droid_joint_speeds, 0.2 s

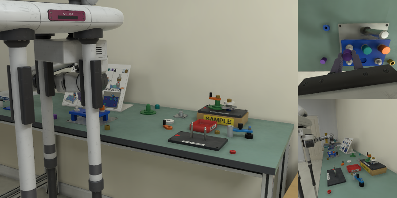R joints -117 86 77 119 88 103 153, 458 360 117, 0 1 -100, 43 -90 -1, 27. Torso joints 644. Base. Camera -621 -1086 500, 73 65 -21, 67 -75 1

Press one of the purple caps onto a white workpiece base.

[0.00, -0.01, 0.09, 0.06, 0.03, -0.07, -0.04, 1.00, -0.013, 0.000, 0.000, 0.00]
